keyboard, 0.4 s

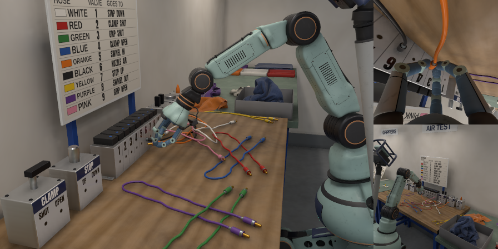R -101 397 1054, -57 81 -8, 14 0 -99, 5, tips 0 -20 146, 6 3 145, -4 4 145. Base. Camera 461, 0 30 95, 100 1 0

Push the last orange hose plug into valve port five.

> a3 f6 w8 e14 l1 z15
